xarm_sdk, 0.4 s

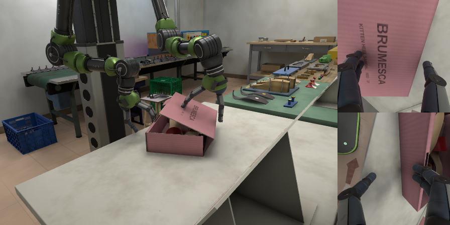R 319 -171 848, 46 19 -87, 80 33 50, 79, tips 0 -48 146, 12 48 146, -12 48 146. L 536 -75 914, -34 -13 -93, 86 36 -36, 126, tips 0 75 146, 12 -74 146, -12 -74 147. Base. Camera 924 -817 1213, -56 76 -34, 81 58 -4
right.set_servo_cartesian([318.6, -171.0, 847.8, 149.9, 0.1, 112.2])
right.set_gripper_position(534)
right.move_thumb(0.0, -48.2, 145.8)
right.move_index(11.5, 47.9, 146.4)
right.move_middle(-11.5, 48.2, 145.9)
left.set_servo_cartesian([535.9, -75.4, 914.4, -158.8, -0.4, 112.3])
left.set_gripper_position(850)
left.move_thumb(0.0, 75.1, 145.9)
left.move_index(11.5, -74.0, 146.2)
left.move_middle(-11.5, -74.0, 146.6)
base.move(0.0, 0.0, 0.0)

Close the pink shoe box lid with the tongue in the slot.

right.set_servo_cartesian([318.8, -170.8, 847.5, 150.0, 0.0, 112.2])
right.set_gripper_position(525)
right.move_thumb(0.0, -47.9, 145.8)
right.move_index(11.5, 47.7, 146.0)
right.move_middle(-11.5, 47.6, 146.5)
left.set_servo_cartesian([512.2, -85.6, 896.6, -166.8, -0.3, 112.3])
left.set_gripper_position(848)
left.move_index(11.5, -74.2, 146.1)
left.move_middle(-11.5, -73.7, 146.4)
